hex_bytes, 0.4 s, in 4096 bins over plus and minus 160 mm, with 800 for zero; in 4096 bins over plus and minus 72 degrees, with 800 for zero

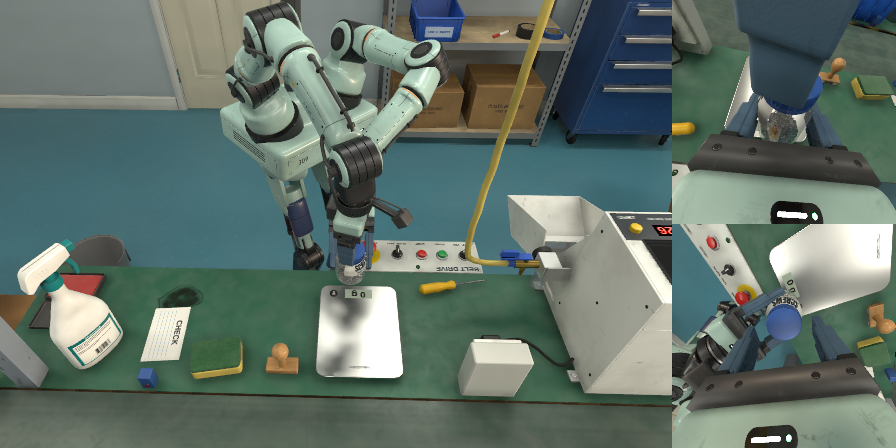R 31 600 580, 1 98 21, -28 20 -94, 74. L 29 680 595, -3 53 -85, -100 0 3, 63. Camera 796, 0 69 72, 100 0 0

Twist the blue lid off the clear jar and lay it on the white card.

7F87FF8E68008008001A4800800800800800800726
